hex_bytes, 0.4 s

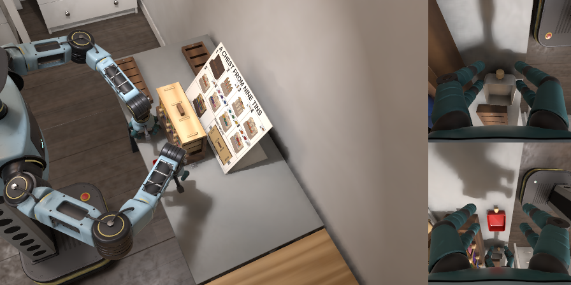R -56 1241 579, -6 99 13, -90 0 -44, 71, tips 19 -44 131, 19 43 131, -19 43 131, -19 -43 131. L -167 1319 819, 2 99 15, -94 7 -32, 45, tips 19 31 131, 19 -31 131, -19 -35 132, -19 35 132. Base. Camera 1352, 7 86 51, 100 -8 0

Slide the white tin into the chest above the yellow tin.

8008008008008008005C58008008008008008008008008008008008007D58016DD80080080097980080080080080080080082F7F48007D67F2800800800
